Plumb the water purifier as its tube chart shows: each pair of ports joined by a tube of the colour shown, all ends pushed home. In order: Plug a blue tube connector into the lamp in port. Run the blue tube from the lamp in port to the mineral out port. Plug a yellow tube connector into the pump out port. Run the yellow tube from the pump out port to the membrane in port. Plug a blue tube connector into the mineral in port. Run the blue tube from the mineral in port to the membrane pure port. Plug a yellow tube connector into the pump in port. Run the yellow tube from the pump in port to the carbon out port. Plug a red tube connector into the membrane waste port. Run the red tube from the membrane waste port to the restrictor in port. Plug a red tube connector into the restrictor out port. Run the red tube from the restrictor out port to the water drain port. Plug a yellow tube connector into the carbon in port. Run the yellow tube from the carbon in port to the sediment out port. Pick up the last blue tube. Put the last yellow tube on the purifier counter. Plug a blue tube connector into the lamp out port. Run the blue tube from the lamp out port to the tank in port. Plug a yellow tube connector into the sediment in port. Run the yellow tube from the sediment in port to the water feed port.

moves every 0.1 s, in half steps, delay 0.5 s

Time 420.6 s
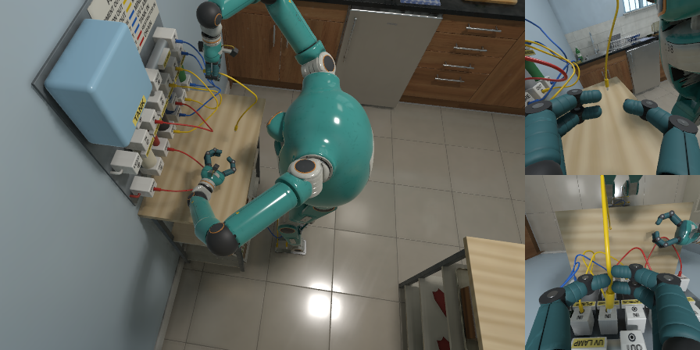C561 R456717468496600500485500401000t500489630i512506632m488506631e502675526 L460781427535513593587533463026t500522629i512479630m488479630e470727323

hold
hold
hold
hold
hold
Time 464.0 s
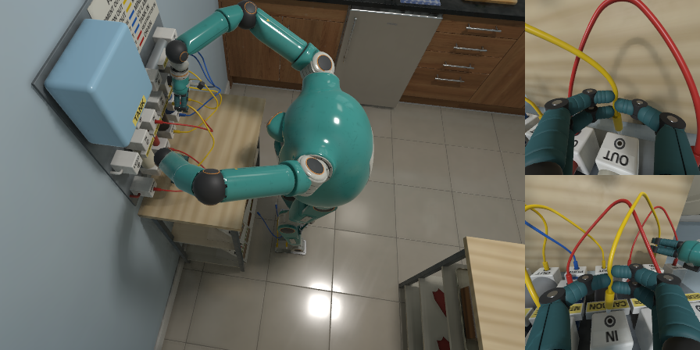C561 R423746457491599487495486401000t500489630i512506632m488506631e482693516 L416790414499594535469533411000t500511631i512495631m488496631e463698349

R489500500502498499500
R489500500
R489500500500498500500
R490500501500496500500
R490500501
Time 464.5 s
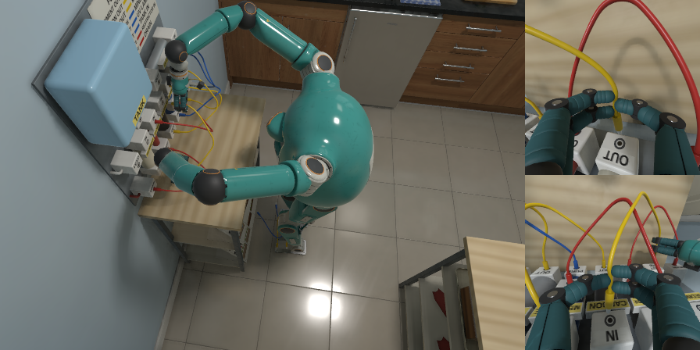C561 R422746457491599487495486401000t500489630i512506632m488506631e482693516 L416790414499594535469533411000t500511631i512495631m488496631e463698349

R490500501
R492500501
R492500501
R492500501
R492498501
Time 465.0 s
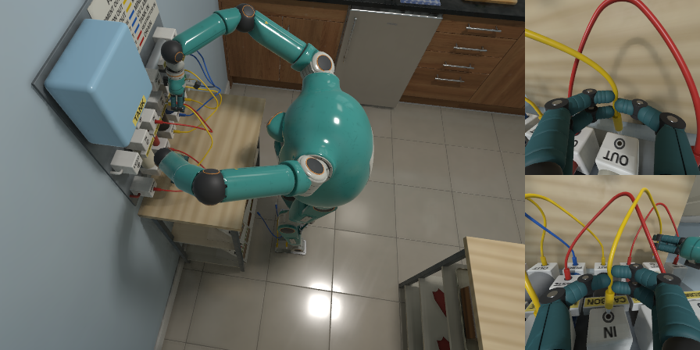C561 R419746457492599487498487401000t500489630i512506632m488506631e480695513 L416790414499594535469533411000t500511631i512495631m488496631e463698349

R494498500
R496500501
hold
hold
hold
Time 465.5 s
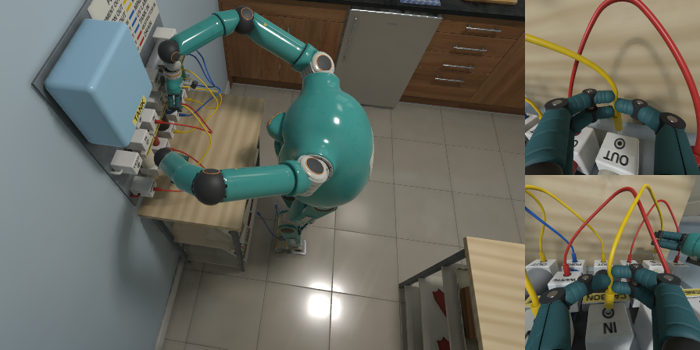C561 R417746457492599487498487401000t500489630i512506632m488506631e479695512 L416790414499594535469533411000t500511631i512495631m488496631e463698349

hold
hold
hold
hold
hold
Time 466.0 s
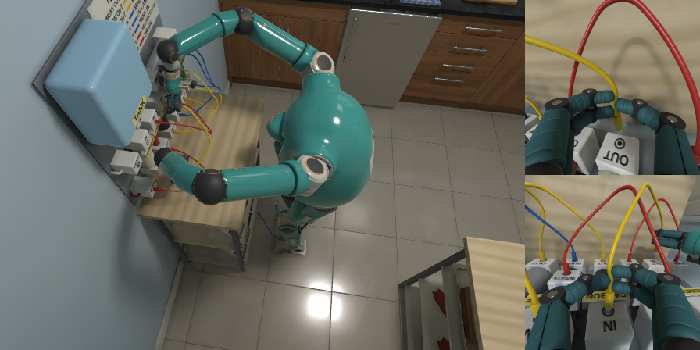C561 R416746457492599487498487401000t500489630i512506632m488506631e479696512 L416790414499594535469533411000t500511631i512495631m488496631e463698349

hold
hold
hold
hold
hold
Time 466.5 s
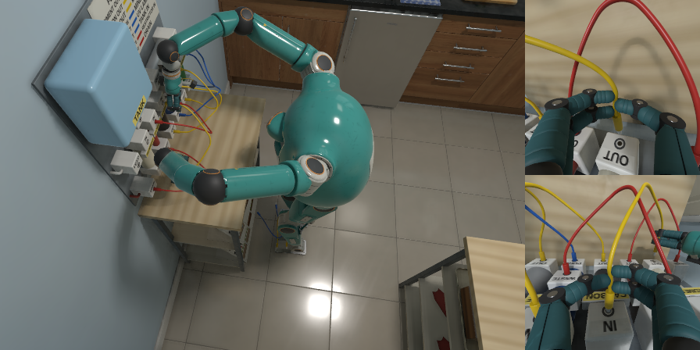C561 R416746457492599487498487401000t500489630i512506632m488506631e479696512 L416790414499594535469533411000t500511631i512495631m488496631e463698349

hold
hold
hold
hold
hold
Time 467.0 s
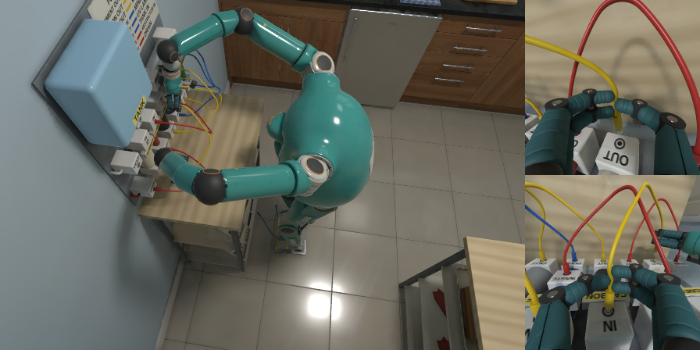C561 R416746457492599487498487401000t500489630i512506632m488506631e479696512 L416790414499594535469533411000t500511631i512495631m488496631e463698349

hold
hold
hold
hold
hold
